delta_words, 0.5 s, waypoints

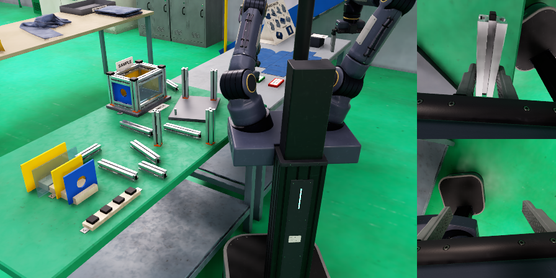R 594 537 1763, 0 100 0, 100 0 5, 110. L 173 799 1886, -13 98 -16, 76 -1 -65, 30. Base. Camera 888, 0 49 87, 100 0 0

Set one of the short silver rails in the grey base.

R right 0 tipaway 0 L left 49 up 94 away 25 cw 22 close 10 B500500500
